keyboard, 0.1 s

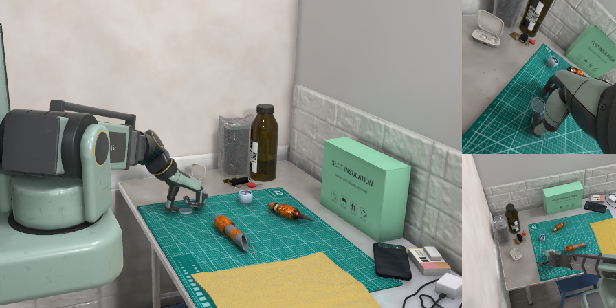R -108 660 1464, 0 100 0, 93 0 37, 27, tips 16 18 107, 16 76 108, 6 44 74, -10 40 66. Camera 661, 1 32 95, 100 -2 0

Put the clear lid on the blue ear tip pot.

-
